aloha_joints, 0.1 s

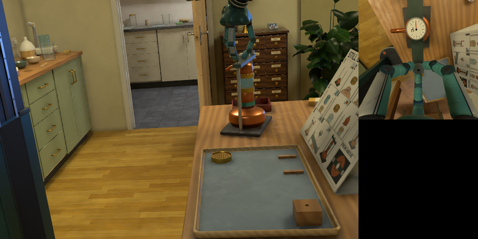R joints -23 69 26 39 -107 78, 579 287 270, 0 0 -100, 68 -73 0, 20, tips 0 -18 152, 16 9 153, -16 9 152. Torso joints 843. Base. Camera 625 -1021 484, -18 94 -30, 98 16 -9
[-0.406, 1.212, 0.458, 0.684, -1.869, 1.365, 0.13, 0.000, -0.018, 0.152, 0.016, 0.009, 0.153, -0.016, 0.009, 0.152, 0.843, 0.000, 0.000, 0.000]

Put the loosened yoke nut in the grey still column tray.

[-0.403, 1.188, 0.546, 0.698, -1.914, 1.413, 0.03, 0.000, -0.009, 0.148, 0.004, 0.002, 0.146, -0.005, 0.003, 0.146, 0.843, 0.000, 0.000, 0.000]
